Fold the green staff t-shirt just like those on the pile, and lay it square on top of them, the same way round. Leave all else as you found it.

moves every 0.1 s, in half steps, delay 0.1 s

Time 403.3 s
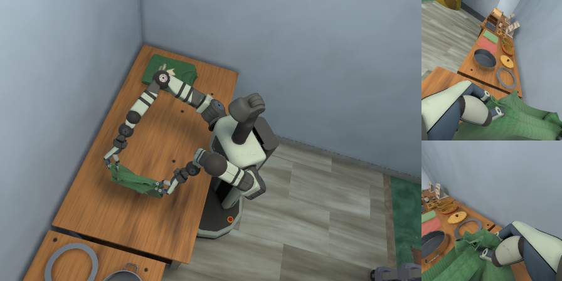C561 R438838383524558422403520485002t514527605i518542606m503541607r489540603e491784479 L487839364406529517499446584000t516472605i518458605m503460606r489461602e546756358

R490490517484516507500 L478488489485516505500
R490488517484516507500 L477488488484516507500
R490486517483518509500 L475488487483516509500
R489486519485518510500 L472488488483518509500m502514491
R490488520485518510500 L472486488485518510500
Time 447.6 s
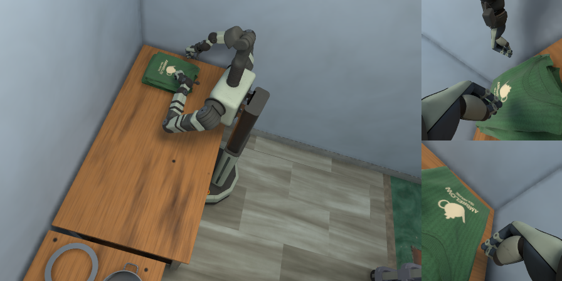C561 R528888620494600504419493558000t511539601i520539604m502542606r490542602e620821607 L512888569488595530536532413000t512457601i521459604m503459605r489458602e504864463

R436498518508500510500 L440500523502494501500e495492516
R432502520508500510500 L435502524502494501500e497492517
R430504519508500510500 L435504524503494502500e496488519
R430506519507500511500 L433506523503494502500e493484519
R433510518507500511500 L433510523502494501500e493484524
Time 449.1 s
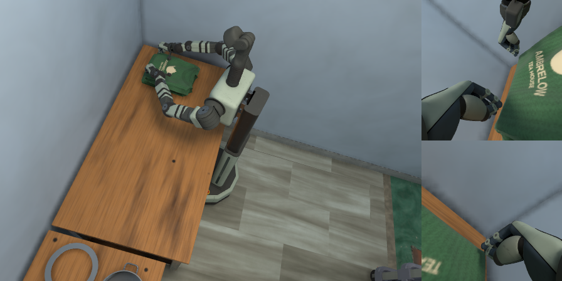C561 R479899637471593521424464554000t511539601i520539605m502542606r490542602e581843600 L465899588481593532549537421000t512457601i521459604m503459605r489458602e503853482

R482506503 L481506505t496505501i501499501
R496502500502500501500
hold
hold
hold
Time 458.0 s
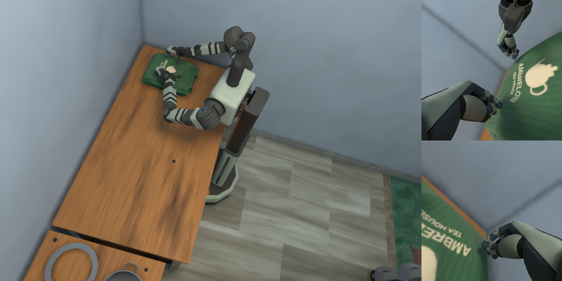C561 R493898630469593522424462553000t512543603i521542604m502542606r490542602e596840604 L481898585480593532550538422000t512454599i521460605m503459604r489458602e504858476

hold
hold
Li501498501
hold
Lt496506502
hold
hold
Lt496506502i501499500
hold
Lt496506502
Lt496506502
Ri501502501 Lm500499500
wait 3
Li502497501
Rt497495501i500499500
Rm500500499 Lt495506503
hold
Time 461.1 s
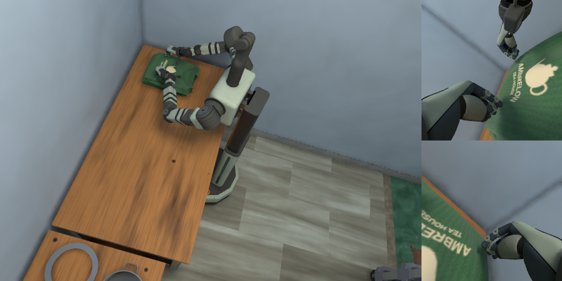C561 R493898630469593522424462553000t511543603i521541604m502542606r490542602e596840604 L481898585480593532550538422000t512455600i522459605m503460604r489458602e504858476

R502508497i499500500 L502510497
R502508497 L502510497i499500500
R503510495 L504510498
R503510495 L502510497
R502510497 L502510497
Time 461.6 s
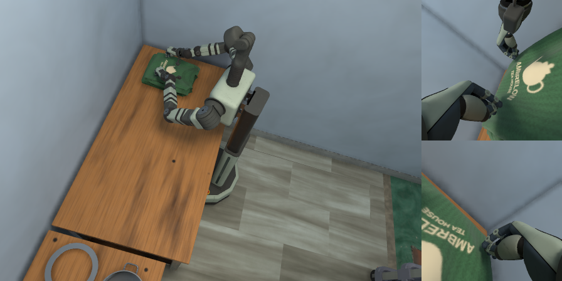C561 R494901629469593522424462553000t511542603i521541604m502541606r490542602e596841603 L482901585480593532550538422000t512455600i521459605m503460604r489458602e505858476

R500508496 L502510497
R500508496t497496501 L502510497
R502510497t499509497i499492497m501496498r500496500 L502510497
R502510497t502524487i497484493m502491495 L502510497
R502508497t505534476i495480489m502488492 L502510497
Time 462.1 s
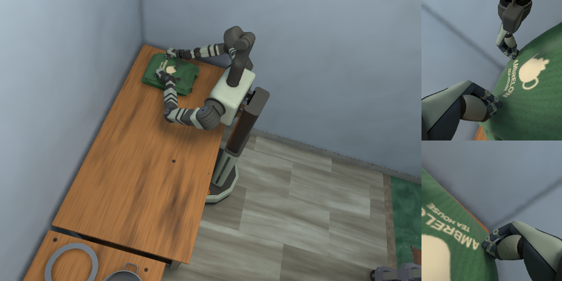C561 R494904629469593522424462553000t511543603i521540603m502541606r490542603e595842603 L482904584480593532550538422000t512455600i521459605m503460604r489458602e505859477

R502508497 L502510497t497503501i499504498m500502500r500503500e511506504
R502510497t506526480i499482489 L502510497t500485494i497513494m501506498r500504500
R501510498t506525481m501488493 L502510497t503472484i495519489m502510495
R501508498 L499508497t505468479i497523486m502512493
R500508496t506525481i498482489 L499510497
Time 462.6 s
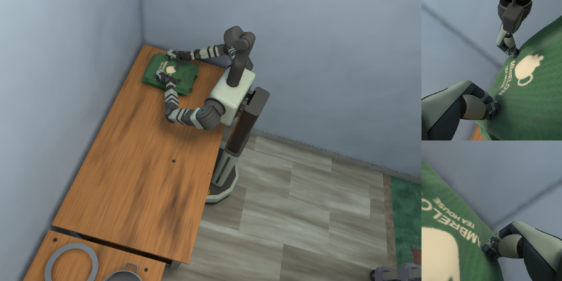C561 R494907629470593522424462553000t511552599i517536603m503541605r490539602e595844602 L482907584480593532550538422000t509452600i515460604m502459605r489461602e507860477

R500508496e495514492 L501510498t507472479
R500510496t507525481m501488493 L502510497t507473479
R501508498i497481488 L502508497t507473479i497521487
R501504498
hold
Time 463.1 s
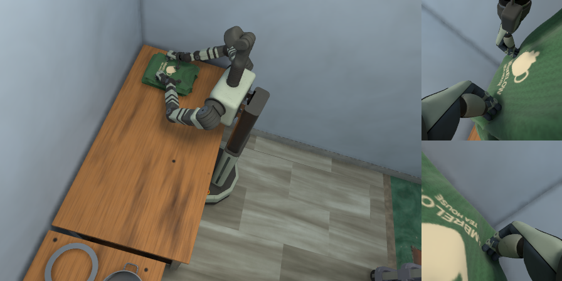C561 R494909629469593522424462553000t511552599i518536603m503540605r490539602e594846601 L482910584480593532550538422000t511449600i518462604m503459605r489462602e508860478

R501498498 L499498497t508473479i496522486
Lt508473480
hold
L501500498
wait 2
Lt508473479
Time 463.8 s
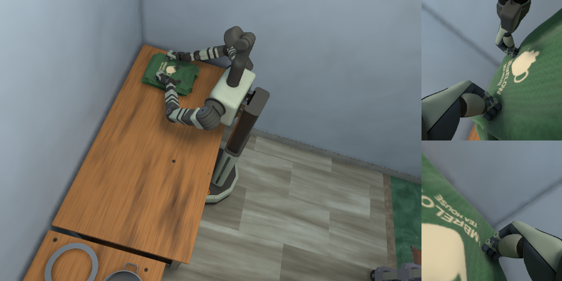C561 R494909629469593522424462553000t511552599i518536603m503540605r490538602e594845601 L482910584480593532550538422000t511448600i518462604m503459605r489462602e508860478

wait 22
Le487484506
Le472468509
Le467460513
L500502496e469458517
Le474456520
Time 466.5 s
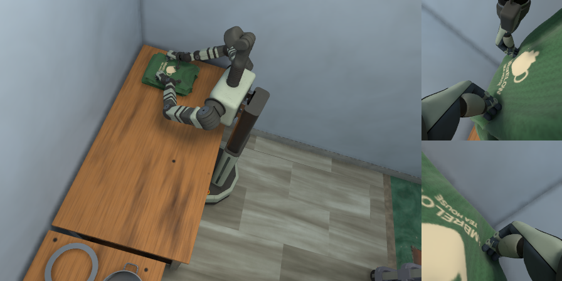C561 R494909629470593522424462553000t511552599i518536603m503540605r490538602e594845601 L482910585479592532549538422000t511448600i518462604m503460605r489462602e503855479

Le480454523
L500502496e485454526
Le488454528
L499500495498498499500e493454531
Le498456531
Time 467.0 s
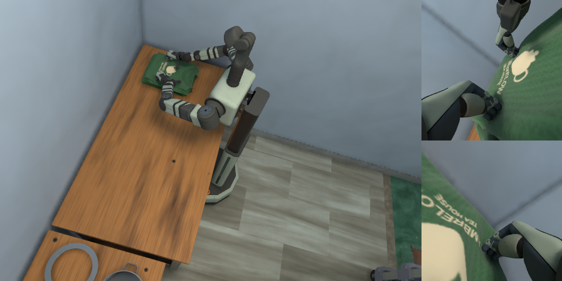C561 R494909629469593522424462553000t511552599i518536603m503540605r490538602e594845601 L482910585479592532549538422000t511448600i518462604m503459605r489462602e497843484

L499502497e505456531
L499502497e511458537
L499500495i496521488e514458536
R502490497498500499500t504513492i498491496m500498498r498508503 L499490495t505486491i498511494m501503498r499491503e507464523
R502476497498498496500t501478507i501519505m499523504r497530504 L502478497498502499500t501519506i500485504m499477504r497471505
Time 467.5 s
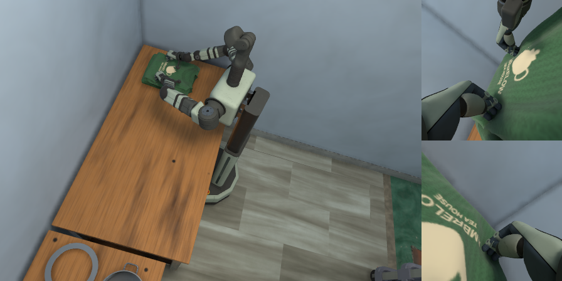C561 R494909629470593522424462553000t511552599i518537603m503540605r490539603e594845601 L482910584480593532550538422000t511448600i519460605m503459605r489461602e498830493

R502462497498498496500t500447507i501544503m498544502r498545501 L505466496497504498500t499555505i502459502m500456501r499459502
R503456495496498495500t498441504i500543500m499545500 L508456495497504498500t501562504i500455500m499460501r501461497
R508454495497498493500t502454498i499534496m502527497r503520497 L510452492495504497500i499466496m501475498r502479497
R513450494495498492500i498516496m502512497r502511497 L513450489495506497500t502523496i498485496m501487497r502488496
R518450490495496492500 L516450484495506497500
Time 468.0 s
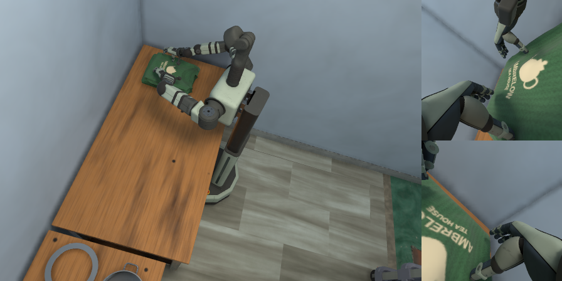C561 R495900628474595519421468553078t511495605i519584606m503587606r489585604e597840604 L483900583482594529548534419077t512506605i518417606m503417607r488415604e495821492

R523448486495496492500e517476510 L520450477495506497500t500503499
R527450481495496492500t500499500e520478510 L525452473495506497500r500498500
R534452478494496490500 L528454468495504497500e487454487
R538452476494496490500 L533454464493506496500
R540454475494496490500 L535456460493506496500i500497499
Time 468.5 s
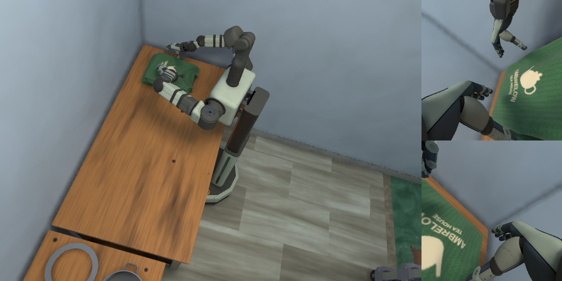C561 R502887624481597513418476551080t513489603i518589604m503590605r489590603e602832607 L490888577486596525545529415081t513511603i518414605m503410605r489410602e490808488

R544458473493496491500 L537460457493506496500
R545460471493496491500 L538462455493506496500
R545464471494496490500 L540466456495506497500
R545466471494496490500e520484502 L539470458494506499500
R546470474494498490500 L536472459494506499500
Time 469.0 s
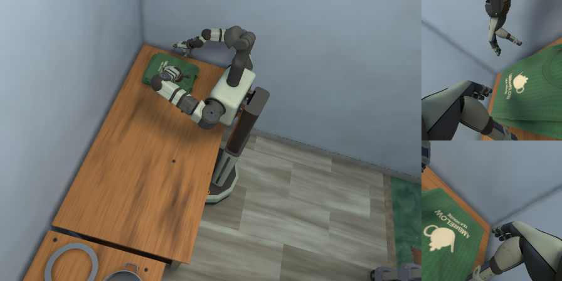C561 R514877617488599508414486549080t513490603i518589604m503590605r489590603e609823609 L500878566491597521540523411081t512511603i518412605m503410605r489410602e487797483

R546474474494498490500 L536476459493506496500
R541472473493496491500 L535476460493506496500
R539474474495496492500 L534480462495504497500e499484490
R537478478495498492500 L532482466497504498500
R534482478495498492500 L528484468495504497500
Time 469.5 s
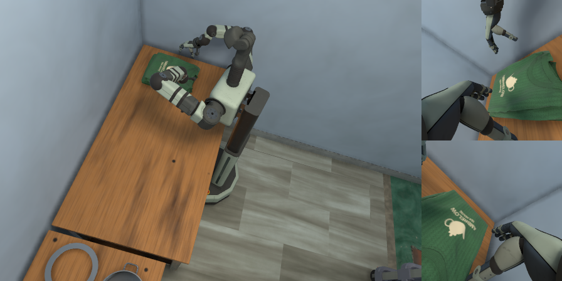C561 R526870611496600503412495547080t513490603i518589604m503590605r489590603e615818609 L509872556494599516537517408081t512511603i518412605m503410605r489410602e487790479

R530484481497498493500 L524484472495504497500
R526486483498498496500 L522488476497504498500
R518490490498498496500 L515492483
hold
R500498496
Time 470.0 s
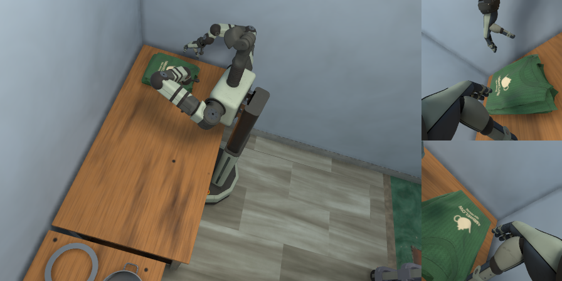C561 R532867607500600500411500546080t513490603i518589604m503590605r489590603e619815608 L514869551496599513534514407081t512511603i518412605m503410605r489410602e487786478

hold
hold
hold
hold
L503500495
hold
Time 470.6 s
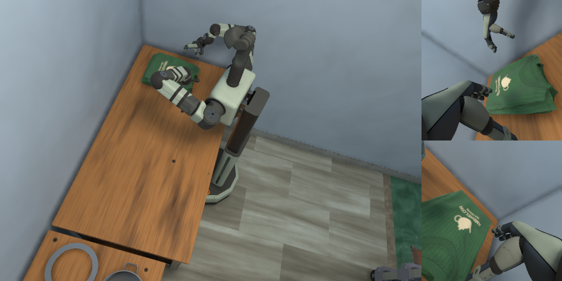C561 R532867607500600500411500546080t513490603i518589604m503590605r489590603e619815608 L514869551496599513534514407081t512511603i518412605m503410605r489410602e487786478

hold
hold
hold
hold
hold
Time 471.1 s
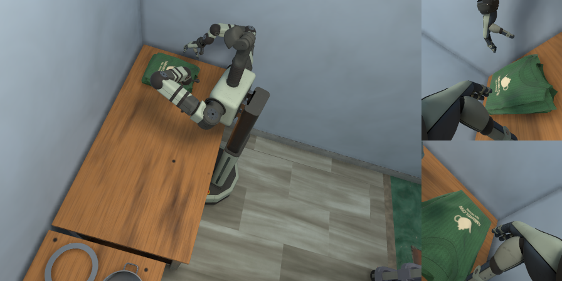C561 R532867607500600500411500546080t513490603i518589604m503590605r489590603e619815608 L514870551496599513534514407081t512511603i518412605m503410605r489410602e487786478

hold
hold
hold
hold
hold
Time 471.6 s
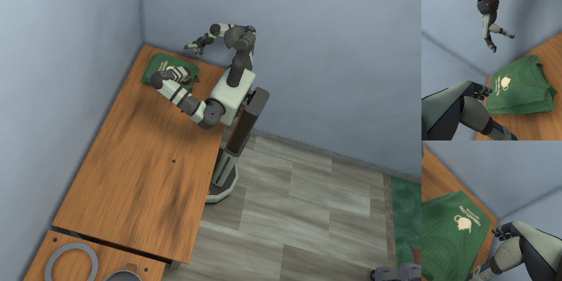C561 R532867607500600500411500546080t513490603i518589604m503590605r489590603e619815608 L514870551496599513534514407081t512511603i518412605m503410605r489410602e487786478

done
